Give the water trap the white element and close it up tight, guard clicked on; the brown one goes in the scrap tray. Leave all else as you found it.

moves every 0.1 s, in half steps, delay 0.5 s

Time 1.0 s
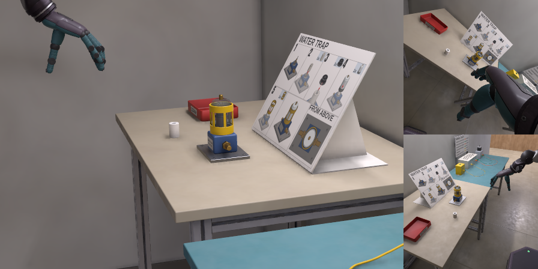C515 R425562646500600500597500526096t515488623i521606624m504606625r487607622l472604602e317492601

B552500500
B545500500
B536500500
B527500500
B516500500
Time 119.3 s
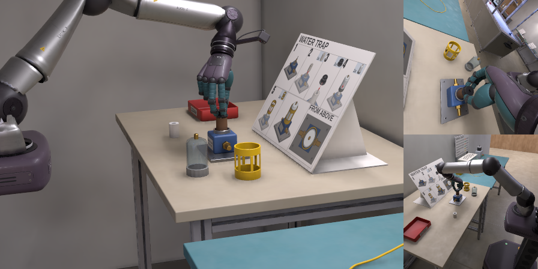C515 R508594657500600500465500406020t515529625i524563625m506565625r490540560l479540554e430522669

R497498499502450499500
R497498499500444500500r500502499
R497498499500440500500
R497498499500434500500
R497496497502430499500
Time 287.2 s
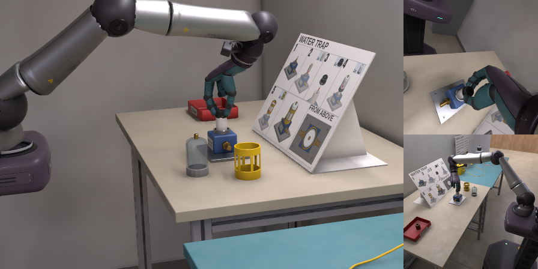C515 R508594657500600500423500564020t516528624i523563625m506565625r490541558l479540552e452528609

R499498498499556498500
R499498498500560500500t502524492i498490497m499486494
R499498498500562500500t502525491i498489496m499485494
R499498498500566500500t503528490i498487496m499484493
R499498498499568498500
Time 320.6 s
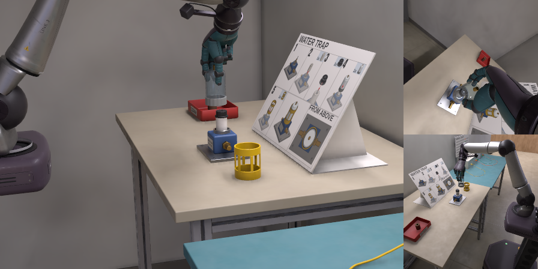C515 R505572650500600500468500595041t515519624i524574625m506575625r490542556l478541551e431506629

R501518502501482502500
R499514498502488499500
hold
R497500497500498500500
hold
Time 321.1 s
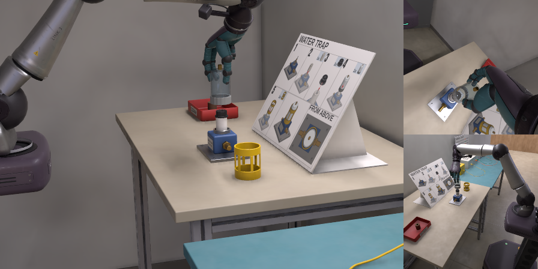C515 R508573657500600500448500585041t515519624i524574625m506575625r490542556l478541551e438512631

hold
R497506499500496500500
R496512500500492500500
R498518501500488500500
R497520499500484500500
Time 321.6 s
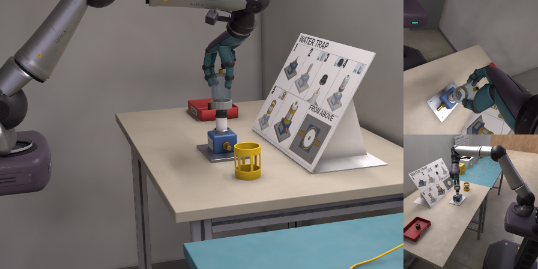C515 R508576657500600500440500580041t515519624i524574625m506575625r490542556l478541551e441514632

R499524498500482500500
R497528499500480500500
R499530498500480500500
R497528499500480500500e516518513
R497528499500480500500
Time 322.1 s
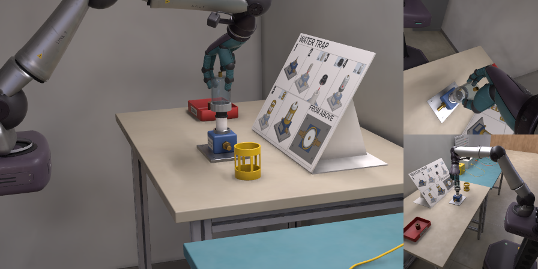C515 R508578657499600500437500578041t515519624i524574625m506575625r490542556l478541551e442515632

R497524499500482500500
R499522498500484500500
R499516498500486500500
R499510498
hold
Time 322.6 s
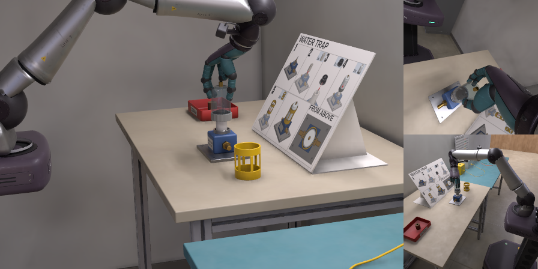C515 R508584657499600500426500567041t515519624i524574625m506575625r490542556l478541551e445519633

R497500499
hold
hold
hold
R499500498
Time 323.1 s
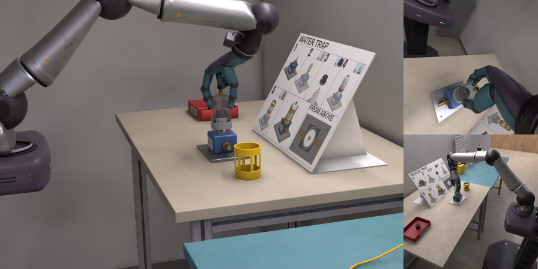C515 R508589657499600500418500558041t515519624i524574625m506575625r490542556l478541551e447522635

R499502498
R497504499
R497504499
R497506499
R499508496
R499508496
hold
R499508496500500500500
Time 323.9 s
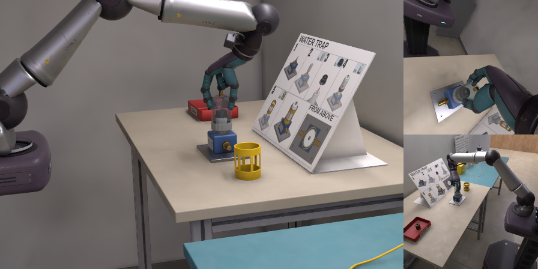C515 R508590657499600500418500558041t515519624i524574625m506575625r490542556l478541551e447522635

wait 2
R499508496500508500500
R499508496500516500500
R499508496500524500500
R499506496501528502500
R499506498501532502500t507537487i497481495
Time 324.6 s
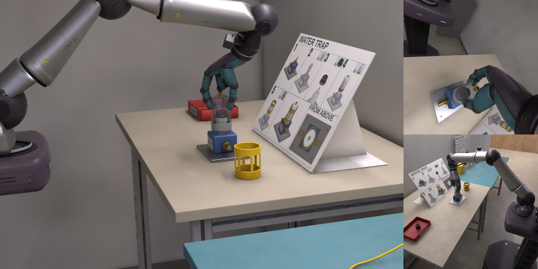C515 R508590657500600500418500558040t514519624i524574625m506575625r490542556l478541551e447521635

R498500501502532499500
R498500501500534500500
R498500501500538500500
R498500501500540500500
R498502501502542499500
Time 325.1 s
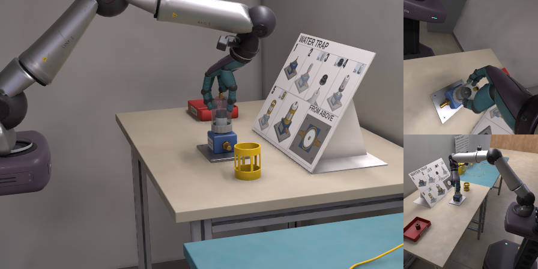C515 R508591657500600500428500569041t514519624i524573625m506575625r490542556l478541551e446520634

R498502501502544499500e473476502
R498502501500546500500
R498502501500546500500
R501502502500548500500
R501502502499550498500
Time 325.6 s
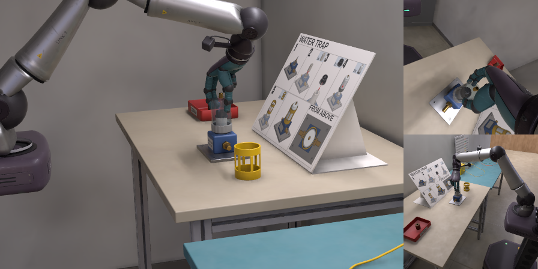C515 R508591657499600500450500586041t516519624i524574625m506575625r490542556l478541551e442515632

R501502502499550498500
R498502501500552500500
R500502500502552499500
R498502501500552500500t502538487m500483495
R498502501499552498500
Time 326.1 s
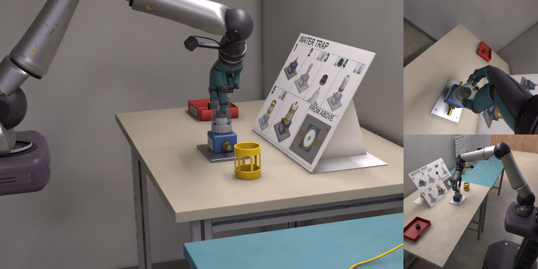C515 R508591657499600500483500599041t516519624i524574625m506575625r490542556l478541551e435510632

R498502501499552498500
R498502501500554500500
R500502500500552500500
R500502500500552500500
R500502500499550498500
